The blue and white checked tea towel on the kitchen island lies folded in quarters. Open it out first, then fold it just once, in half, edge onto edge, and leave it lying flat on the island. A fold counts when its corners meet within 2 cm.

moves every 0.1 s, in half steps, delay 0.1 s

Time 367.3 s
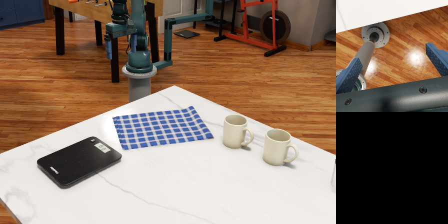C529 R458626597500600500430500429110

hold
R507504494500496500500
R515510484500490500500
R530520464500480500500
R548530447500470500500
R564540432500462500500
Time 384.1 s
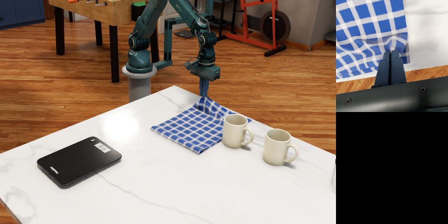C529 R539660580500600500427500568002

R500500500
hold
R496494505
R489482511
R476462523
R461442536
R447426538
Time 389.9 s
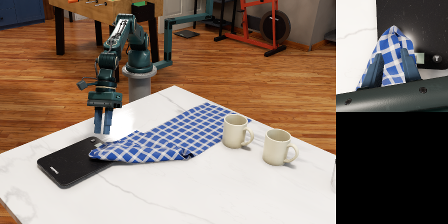C529 R454656498494588454419523553030

R564524580553480507500
R549520563543484505500
R536514546531488503500
R522510527518492503500
hold
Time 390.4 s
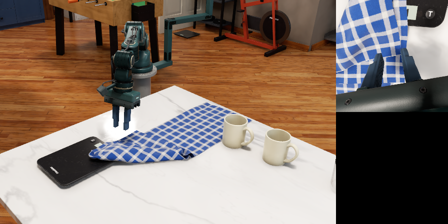C529 R466660513494599486411501546030

hold
hold
R499504502
R500514500501504498500
R499526497503506499500
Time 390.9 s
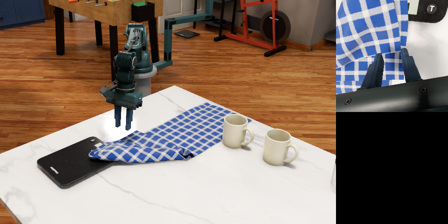C529 R467661514494599488411500545030

R500542496505508498500
R500554496505508498500
R499552497
R499544497501504498500
R501536498
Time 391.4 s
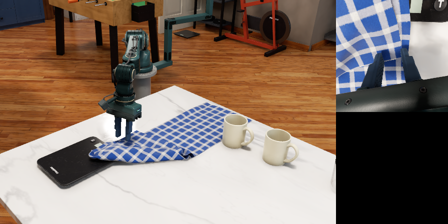C529 R467671514495599491413500550030

R500530500
R502518501
hold
R500504500
hold
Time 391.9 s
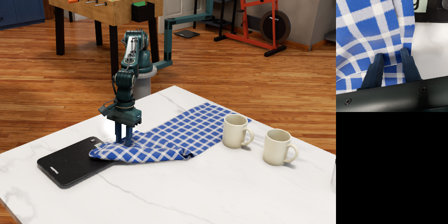C529 R467676513495599491414501551030

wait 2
R500506500
R500506500500500500490
R500506500500500500490
R499506502500500500490
R499506502502500501490
R499506502502500501490
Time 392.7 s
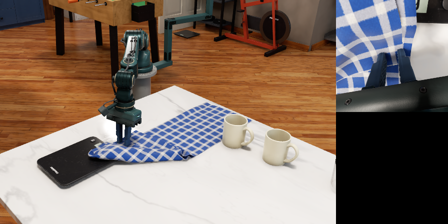C529 R467676513496599490414501550011

R499508502502500501495
R499508502500500500495
hold
R499506502
hold
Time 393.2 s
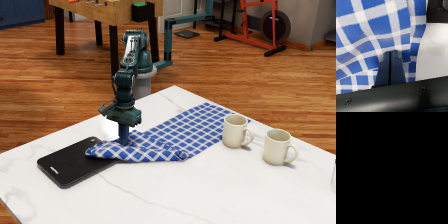C529 R467676513496599490414501551001

hold
R499508502
hold
hold
hold
R499506502
hold
hold
R499508502
hold
hold
hold
R499506502
hold
hold
R499508502
hold
hold
hold
R499506502
hold
hold
R499508502
hold
hold
hold
R499506502
hold
hold
hold
R499508502
hold
hold
hold
R499506502
hold
hold
R499508502
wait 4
R500492500
R499484502502500501540
R501478503503498499540
R500482504504498495540
R499498504504498495540
R498518506502500494540
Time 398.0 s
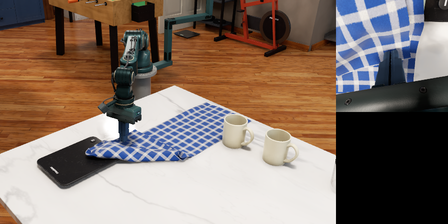C529 R467672514497600492413502550001

R500526504501500498525
R499524502
hold
R500510500
hold
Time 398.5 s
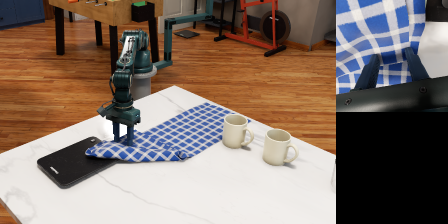C529 R467676514499600493413503550044

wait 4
R500508500502500501500
hold
hold
R500506500501500503500
hold
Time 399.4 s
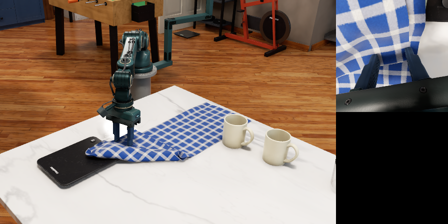C529 R467676514498600493413502550044

hold
hold
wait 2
R499506502500500500490
R499506502500500500490
R500506500500500500490
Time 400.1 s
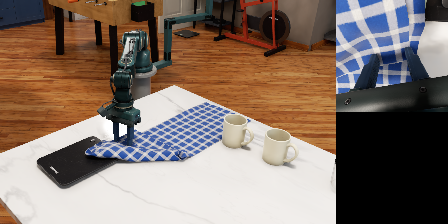C529 R467676514498600493413501550044

hold
R500506500500500500490
R499506502500500500490
R499506502502500501490
R497508501502500501490
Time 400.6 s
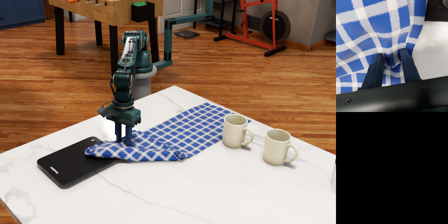C529 R467676514498600493413502550025

R500508500502500501490
R497506501500500500490
R499506502500500500492
R497508501500500500495
hold
